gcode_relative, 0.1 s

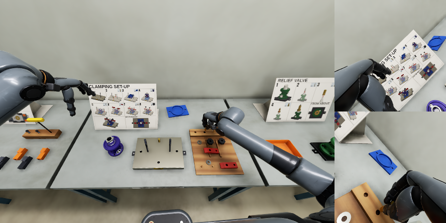R 558 -269 82, 0 0 -100, 96 29 0, 2, tips 17 36 123, 24 52 124, 6 56 125, -13 41 58. L 522 317 345, 0 0 -100, -98 22 0, 96, tips 17 13 122, 29 -106 123, 6 -107 125, -18 -107 121. Base. Head -4 47. Camera 130 -5 686, 68 -4 -73, -6 -100 0

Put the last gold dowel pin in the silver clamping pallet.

T1 G91 G1 X0.2 Y0.4 Z0.7 A0.0 B0.0 C0.0 S0.0
